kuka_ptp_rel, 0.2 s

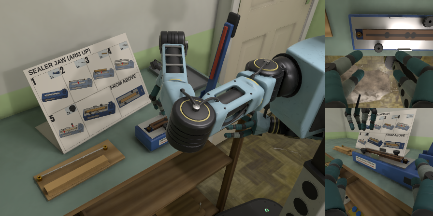R joints -30 11 -65 117 -68 -7 136, 201 196 94, 56 83 -1, 83 -56 1, 112, tips 19 -66 131, 19 66 131, -19 66 131, -19 -66 131. L joints 90 116 -80 138 -82 96 -53, 264 407 168, 1 -1 -100, 26 -97 1, 51, tips 19 34 131, 19 -34 131, -19 -34 131, -19 34 131. Torso joints 655. Base. Camera -430 751 757, 71 -33 -62, -39 -92 4

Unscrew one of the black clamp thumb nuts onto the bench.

R: PTP_REL {A1 -0.74, A2 -0.15, A3 0.17, A4 0.05, A5 -0.70, A6 0.43, A7 -0.05}
L: PTP_REL {A1 0.15, A2 0.67, A3 0.09, A4 0.42, A5 0.13, A6 0.00, A7 -0.24}
L: GRIP(51.3)
